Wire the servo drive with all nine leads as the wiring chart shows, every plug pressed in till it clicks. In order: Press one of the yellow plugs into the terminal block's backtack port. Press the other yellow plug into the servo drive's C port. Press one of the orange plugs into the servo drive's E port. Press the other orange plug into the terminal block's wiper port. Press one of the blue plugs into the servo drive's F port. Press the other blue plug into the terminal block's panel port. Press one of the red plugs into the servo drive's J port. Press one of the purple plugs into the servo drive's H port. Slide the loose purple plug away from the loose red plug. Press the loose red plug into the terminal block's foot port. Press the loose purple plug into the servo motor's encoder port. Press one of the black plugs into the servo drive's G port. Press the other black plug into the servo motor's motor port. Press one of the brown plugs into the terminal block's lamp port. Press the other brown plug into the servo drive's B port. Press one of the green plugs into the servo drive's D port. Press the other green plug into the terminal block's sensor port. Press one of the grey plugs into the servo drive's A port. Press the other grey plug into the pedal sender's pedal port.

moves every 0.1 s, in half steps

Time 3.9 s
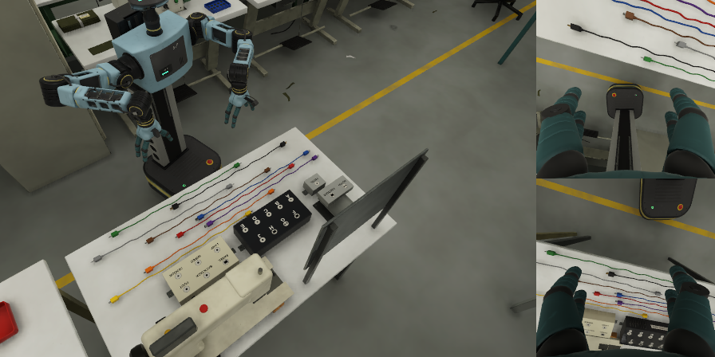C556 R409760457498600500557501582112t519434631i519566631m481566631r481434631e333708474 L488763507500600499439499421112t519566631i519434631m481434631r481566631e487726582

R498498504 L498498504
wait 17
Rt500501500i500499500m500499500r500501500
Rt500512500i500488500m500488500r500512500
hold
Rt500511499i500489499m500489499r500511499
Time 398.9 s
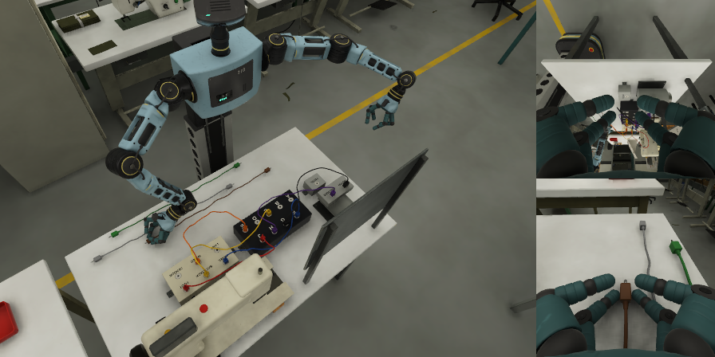C556 R400822387432549446437497577020t519481609i519518608m481514630r481486630e398728414 L634764502462587469560498420024t519520609i519480609m481479631r481521631e588711557

Rm500484493r500516493
Rm500484493r500516493
hold
Rr500515493
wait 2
R499484502
R501466503499500497500
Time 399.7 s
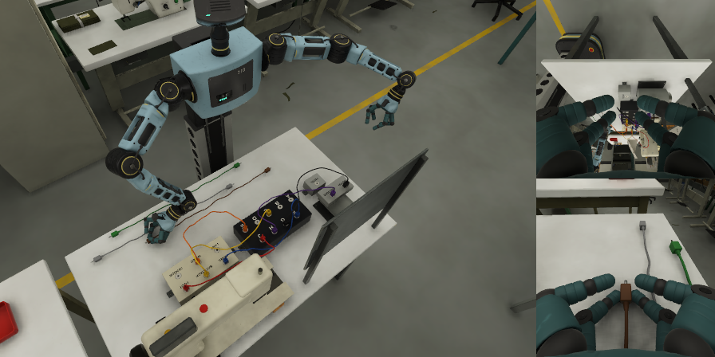C556 R400821387432549446437497577020t519481609i519518608m481514630r481487629e398728414 L634764502462587469560498420024t519520609i519480609m481479631r481521631e588711557

R502446505500502496500
R504432506499504493500
R506422505500510487500
R512416503499516478500
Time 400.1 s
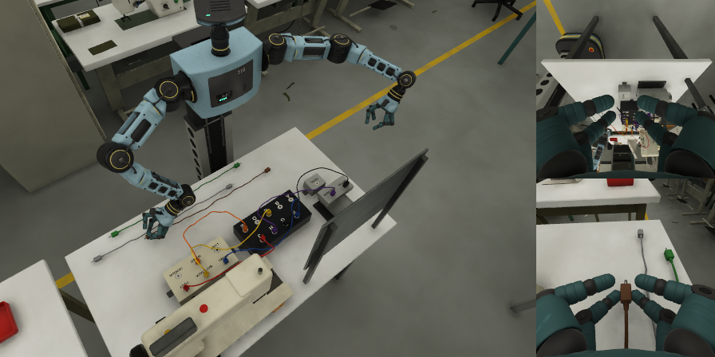C556 R401813388432551447438499578020t519481609i519518608m481514630r481487629e391722416 L634764502462587469560498420024t519520609i519480609m481479631r481521631e588711557

R521416499497520472500
R526418497497522468500
R534424494497522468500
R540430490498522466500
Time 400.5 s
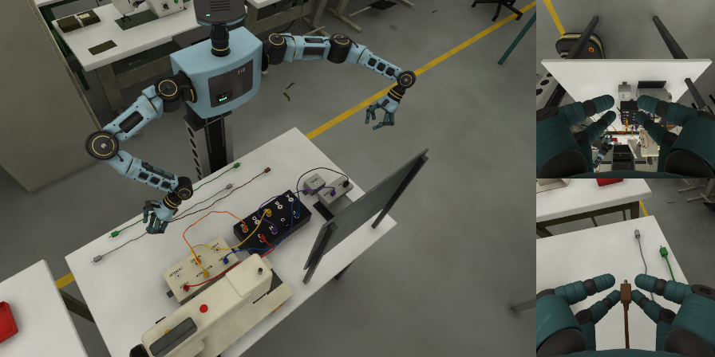C556 R406798388437563455449510585020t519481609i519518608m481514630r481487629e382714421 L634764502462587469560498420024t519520609i519480609m481479631r481521631e588711557

R545436488498522466500
R547440489498522466500
R546444486498522466500
R544450487498522466500
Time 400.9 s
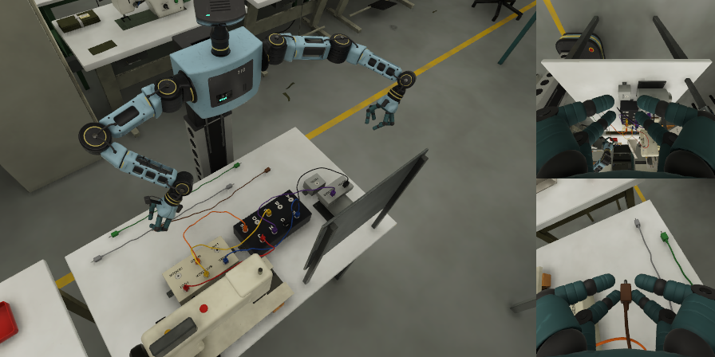C556 R414788386445574461463520591020t519481609i519518608m481514630r481487629e379711424 L634764502462587469560498420024t519520609i519480609m481479631r481521631e588711557

R542456486498522466500
R544460487498522466500
R545464488498522466500
R545464488500522467500
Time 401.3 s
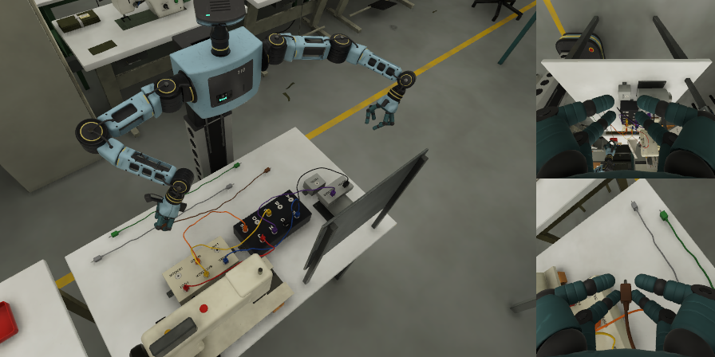C556 R423782384456583467479527594020t519481609i519518608m481514630r481487629e378709425 L634764502462587469560498420024t519520609i519480609m481479631r481521631e588711557

R544466490500522467500
R544466490498522466500
R544470490498522466500
R545474488498522466500
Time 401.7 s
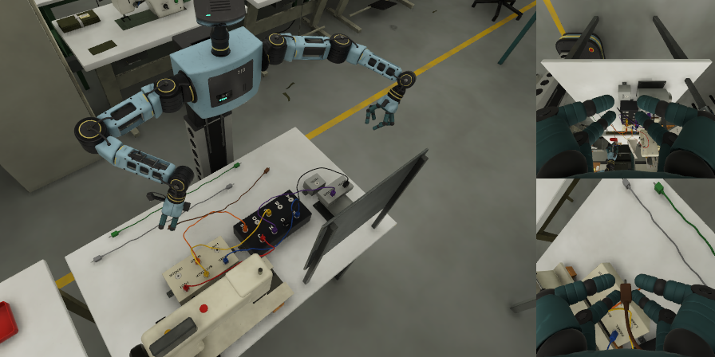C556 R431776382469590471497529596020t519481609i519518608m481514630r481487629e378708425 L634764502462587469560498420024t519520609i519480609m481479631r481521631e588711557

R545478488499522464500
R546480486499522464500
R547482489499522464500
R549484490498522466500
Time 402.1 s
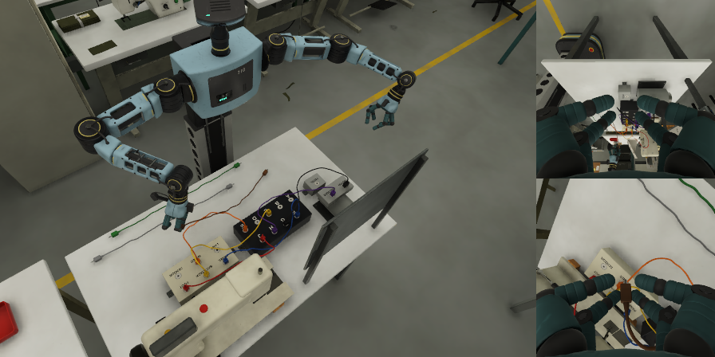C556 R440773380483595474515529595020t519481609i519518608m481514630r481487629e378707424 L634764502462587469560498420024t519520609i519480609m481479631r481521631e588711557

R549490490498522466500
R547496489498522466500
R550502488497522463500
R552506489497522463500
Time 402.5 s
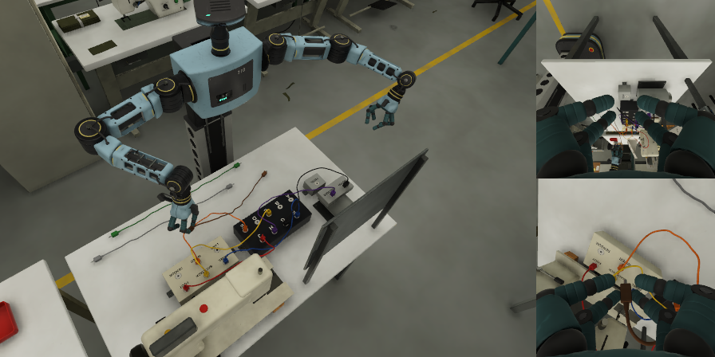C556 R449772378499597474532525591020t519481609i519518608m481514630r481487629e379707424 L634764502462587469560498420024t519520609i519480609m481479631r481521631e588711557

R556512489499522464500
R559518488498522466500
R559524488498520466500
R556528489496520465500
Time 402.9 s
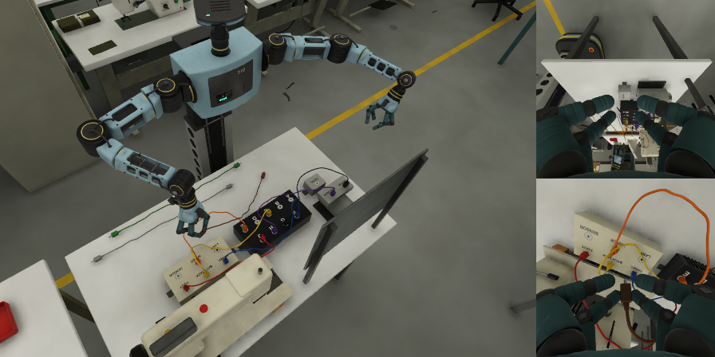C556 R460775375514595472548518586020t519481609i519518608m481514630r481487629e381708422 L634764502462587469560498420024t519520609i519480609m481479631r481521631e588711557

R547532489497522463500
R540536490499522464500
R528544491499518469500
R519556491498516475500
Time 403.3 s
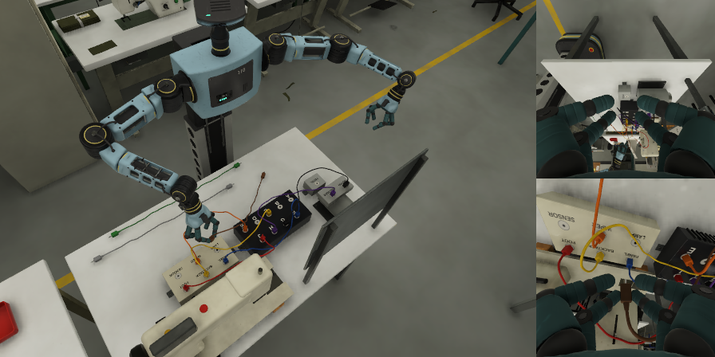C556 R467779373527591469560509580020t519481609i519518608m481514630r481487629e382709420 L634764502462587469560498420024t519520609i519480609m481479631r481521631e588711557

R512578493498512481500
R508596493498508486500e525516481
R504602495498504490500
R502596496499504493500
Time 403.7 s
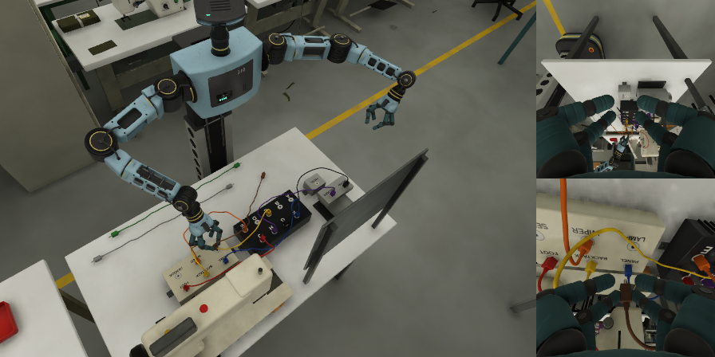C556 R470794371534588467566503575020t519481609i519518608m481514630r481487629e386712418 L634764502462587469560498420024t519520609i519480609m481479631r481521631e588711557

R497578501
R495558502
R494534504
hold
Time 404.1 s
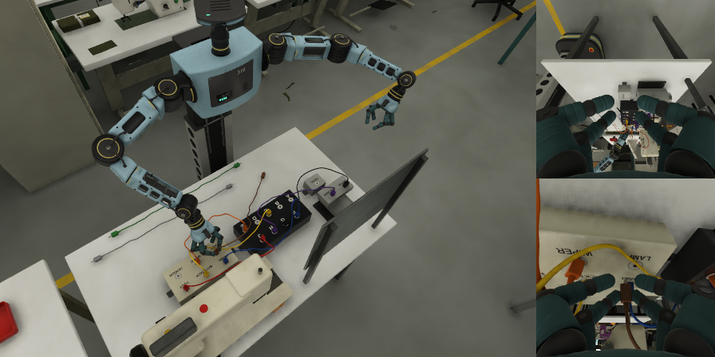C556 R470805371535587466567502574020t519481609i519518608m481514630r481487629e389715416 L634764502462587469560498420024t519520609i519480609m481479631r481521631e588711557

hold
hold
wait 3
R499504502
R498510504
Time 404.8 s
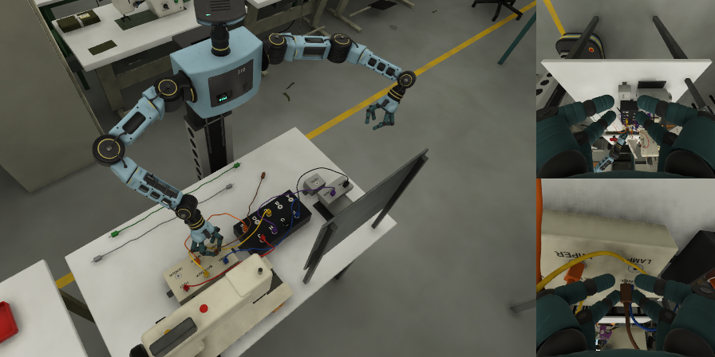C556 R470806371535587466567502574020t519481609i519518608m481514630r481487629e389715416 L634764502462587469560498420024t519520609i519480609m481479631r481521631e588711557

R497514505
R496512509
R497508516
R498504523
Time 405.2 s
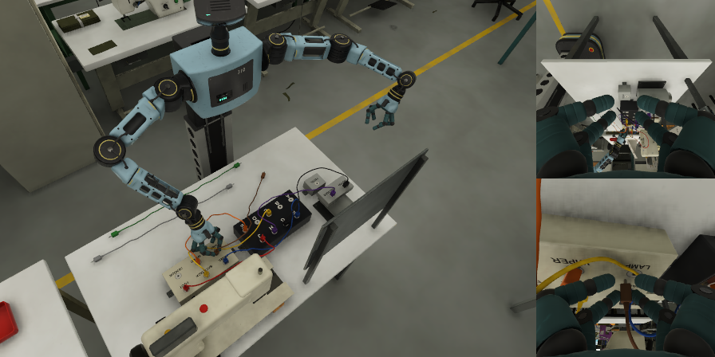C556 R470808372535587466567502574020t519481609i519518608m481514630r481487629e390716416 L634764502462587469560498420024t519520609i519480609m481479631r481521631e588711557

R499502530
R502500534
R502500534
R500500533
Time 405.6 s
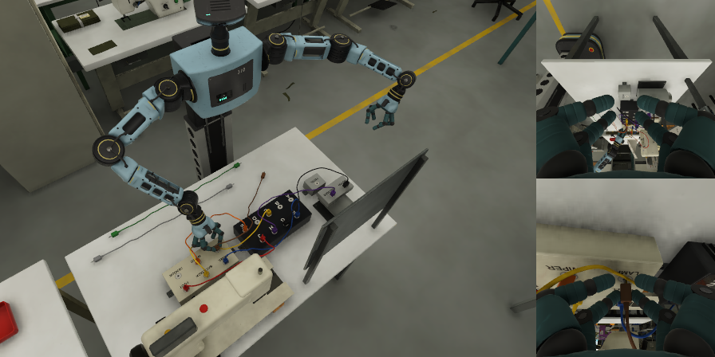C556 R470808376535587466567502574020t519481609i519518608m481514630r481487629e388716416 L634764502462587469560498420024t519520609i519480609m481479631r481521631e588711557

R499500530
R498500528
R498498523
R499500517
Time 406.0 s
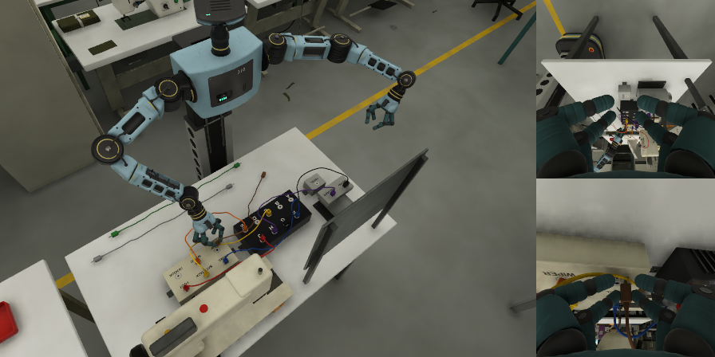C556 R470808381535587466567502574020t519481609i519518608m481514630r481487629e387716417 L634764502462587469560498420024t519520609i519480609m481479631r481521631e588711557

R499500513
R499500506
R498498495
R497498483
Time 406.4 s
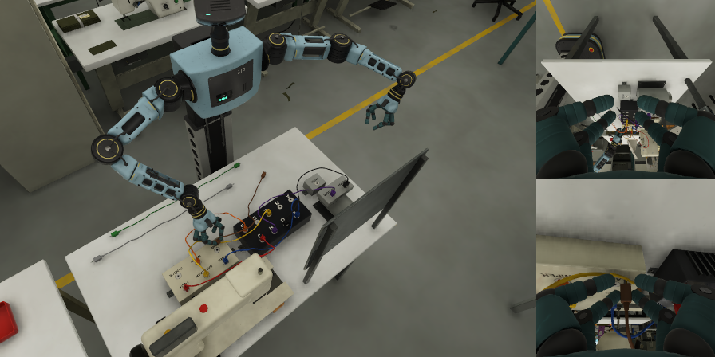C556 R471808383535587466567502574020t519481609i519518608m481514630r481487629e387716417 L634764502462587469560498420024t519520609i519480609m481479631r481521631e588711557

R496498476
R497496474
R497496472
R498496475
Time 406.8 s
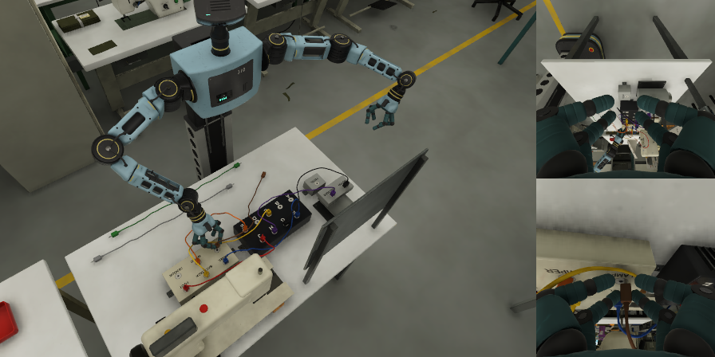C556 R470808378535587466567502575020t519481609i519518608m481514630r481487629e388716417 L634764502462587469560498420024t519520609i519480609m481479631r481521631e588711557

R499496484
hold
R499498497
hold
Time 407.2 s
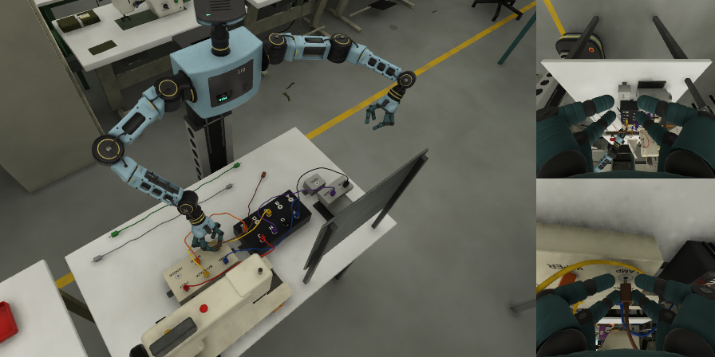C556 R470807376535587466567502574020t519481609i519518608m481514630r481487629e388716417 L634764502462587469560498420024t519520609i519480609m481479631r481521631e588711557

hold
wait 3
R499502502
hold
R500504500
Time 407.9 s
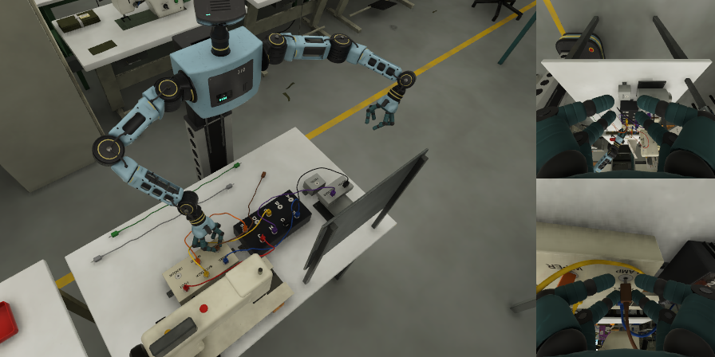C556 R470808376535587466567502574020t519481609i519518608m481514630r481487629e389716416 L634764502462587469560498420024t519520609i519480609m481479631r481521631e588711557

R500504500
hold
R499504502
R497504501
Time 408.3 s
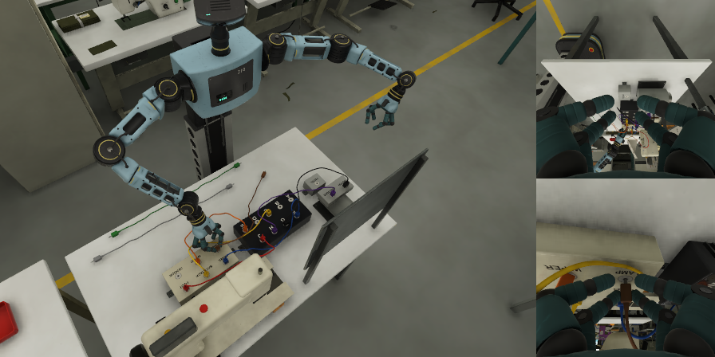C556 R471808376535587466567502575020t519481609i519518608m481513630r481487629e389716416 L634764502462587469560498420024t519520609i519480609m481479631r481521631e588711557

R496504503
hold
R496502505
R494502504
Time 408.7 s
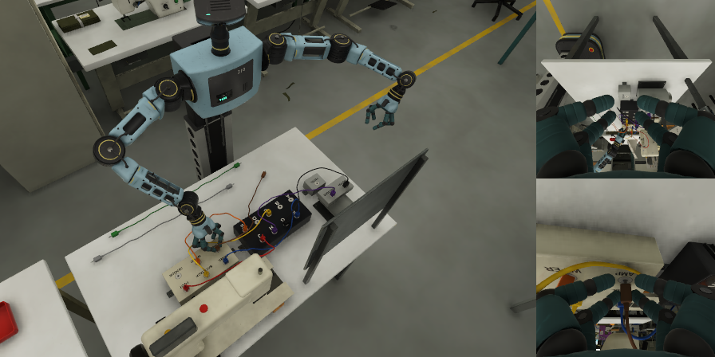C556 R470809376535587466567502574020t519481609i519518608m481513630r481487629e389717416 L634764502462587469560498420024t519520609i519480609m481479631r481521631e588711557

hold
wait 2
R497502501
hold
hold
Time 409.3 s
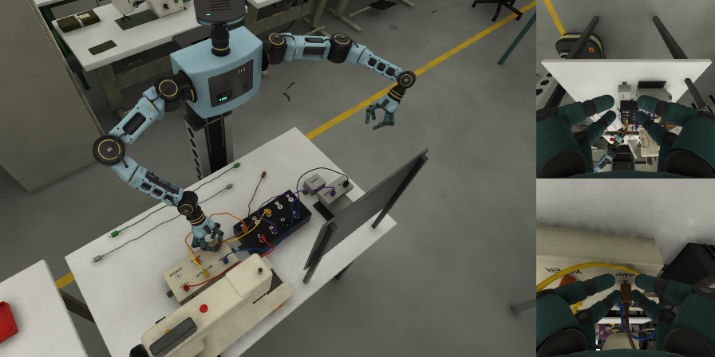C556 R470809376536587466567502574020t519481609i519518608m481513630r481487629e389717416 L634764502462587469560498420024t519520609i519480609m481479631r481521631e588711557

R497504501
R497508501
R497510501
R497512501 L497498501
hold
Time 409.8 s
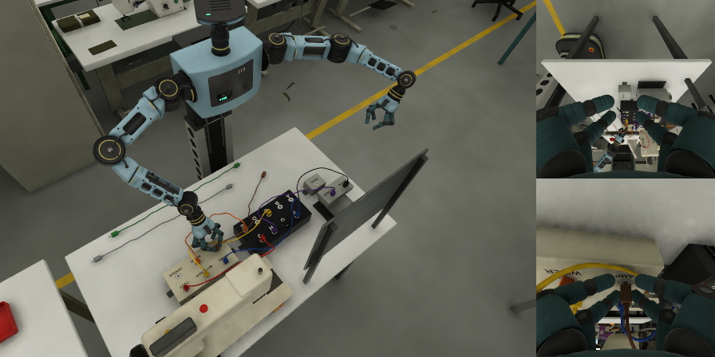C556 R470809376536587466567502574020t519481609i519518608m481513629r481488629e389717416 L634764502462587469560497420024t519520609i519480609m481479631r481521631e588711557

R497510501
R497512501
hold
R497512501
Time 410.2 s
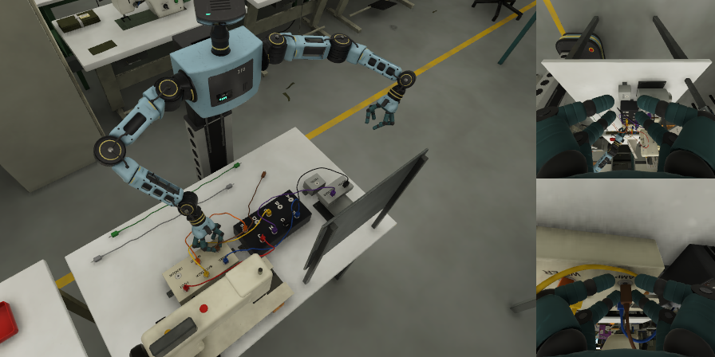C556 R470810376536587465567502574020t519481609i519518608m481513629r481488628e389717416 L634764502462587468560497420024t519520609i519480609m481479631r481521631e588711557

R496512500
R496514500
hold
R497512501
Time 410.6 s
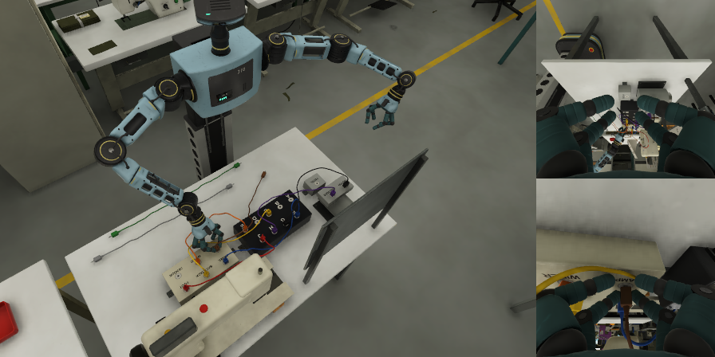C556 R470811376536587466567502574020t519481609i519518608m481513629r481488628e389718416 L634764502462587469560498420024t519520609i519480609m481479631r481521631e588711557

R497506501
R497506501
hold
hold
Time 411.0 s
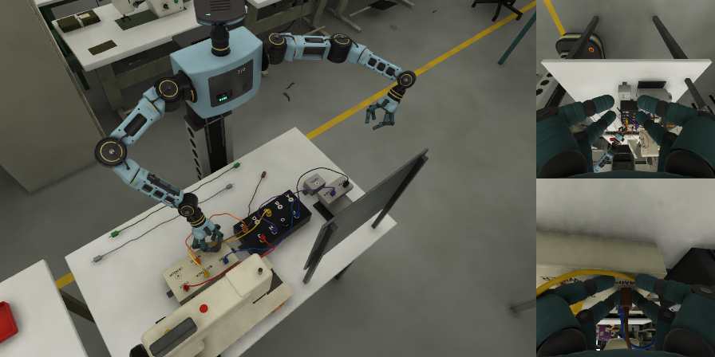C556 R470812376535587466567502574020t519481609i519518608m481511629r481490627e390718416 L634764502462587469560497420024t519520609i519480609m481479631r481521631e588711557

R499502502
hold
hold
R497500501
hold
hold
R497498501
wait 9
Rm500508499r500493498
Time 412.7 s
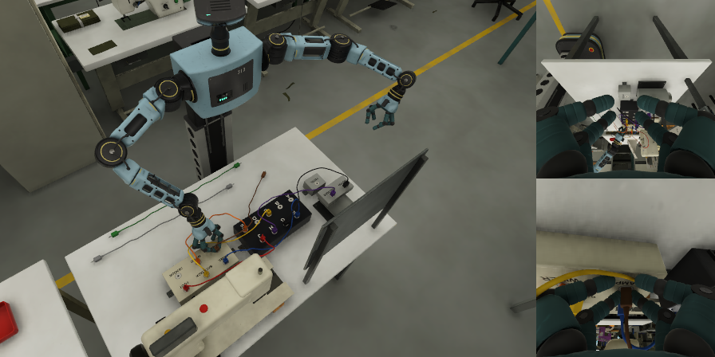C556 R470812376535587466567502575020t519482608i519518608m481511629r481490627e390718416 L634764502462587469560498420024t519520609i519480609m481479631r481521631e588710557

Rm500507498
Rm500507498r500493498
Rm500509500r500491500
Rm500505502r500493503
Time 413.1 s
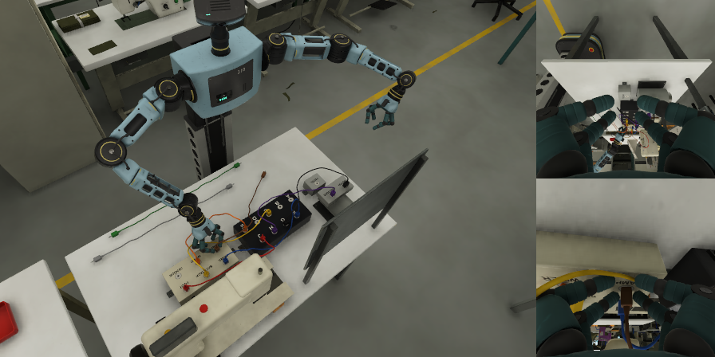C556 R470812376535587466567502574020t519481609i519518608m481518627r481484626e390718416 L634764502462587469560498420024t519520609i519480609m481479631r481521631e588710557

Rm500502503
Rr500498503
Rr500500501
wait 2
R499484502
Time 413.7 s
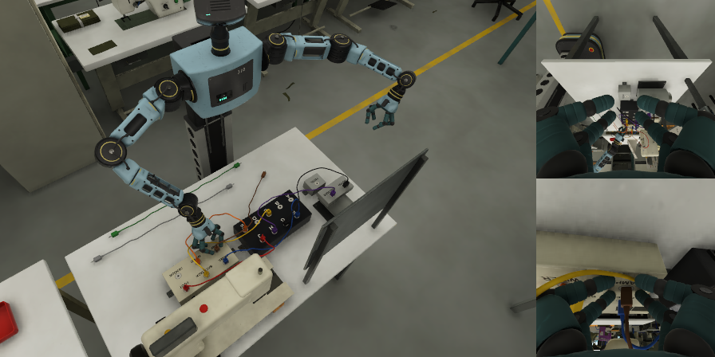C556 R470812376535587466567502574020t519481609i519518608m481521630r481478629e390718416 L634764502462587469560498420024t519520609i519480609m481479631r481521631e588711557

R499466502
R497442505r500501501
R494424513m500500501r500501502
R496408527
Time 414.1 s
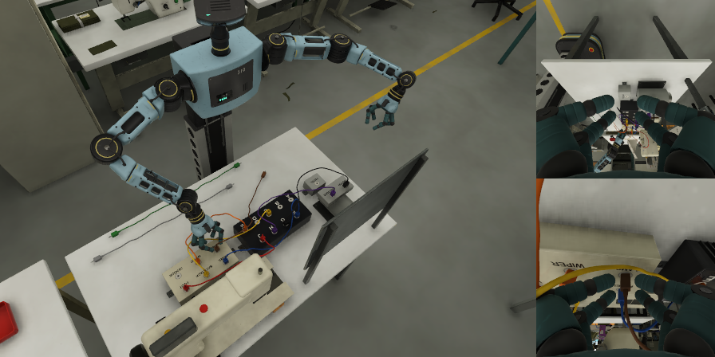C556 R470806377535587466567502574020t519481609i519518608m481521630r481478629e386715418 L634764502462587469560498420024t519520609i519480609m481479631r481521631e588711557

R498400541
R504402553506502501500
R510408558513506501500
R520418562522512504500
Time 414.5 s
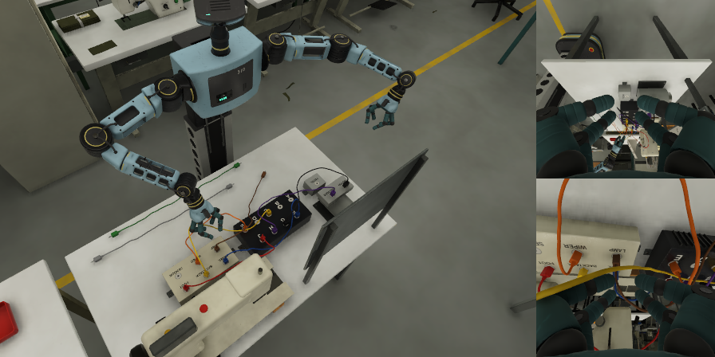C556 R470788384535588467568501573020t519481609i519518608m481521631r481479631e380710422 L634764502462587469560498420024t519520609i519480609m481479631r481521631e588711557

R529426566528516506500
R537432572532518508500
R541436577534518507500
R545442578536518508500
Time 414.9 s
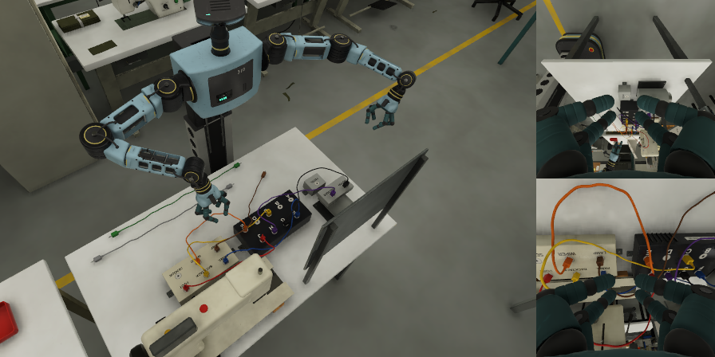C556 R476777396529593479575492566020t519481609i519518608m481521631r481479631e383709420 L634764502462587469560498420024t519520609i519480609m481479631r481521631e588711557

R545452578536518508500
R545468578536518508500
R544480576536518508500e558498461
R542490575536520508500
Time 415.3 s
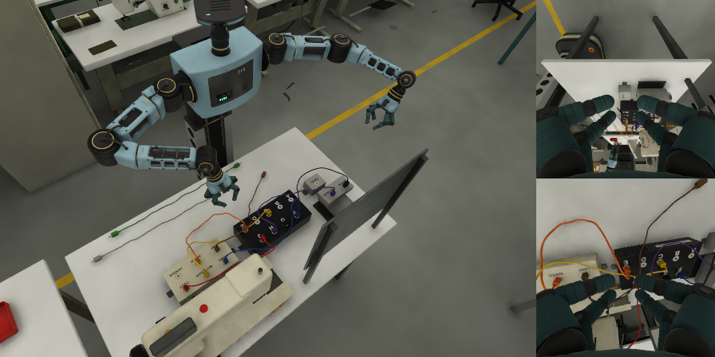C556 R483770409523597495582483555020t519481609i519518608m481521631r481479631e391710414 L634764502462587469560498420024t519520609i519480609m481479631r481521631e588710557

R540496574536520508500
R542500575534520507500
R542504575534518507500
R543506573534518507500
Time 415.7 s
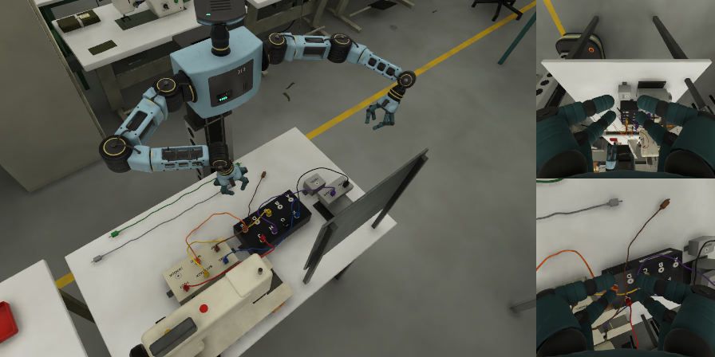C556 R490770421519597512588478541020t519481609i519518608m481521631r481479631e401710409 L634764502462587469560498420024t519520609i519480609m481479631r481521631e588710557

R545508574535520505500
R546512572535520505500
R544514571535520505500
R540516570534520507500e553518490
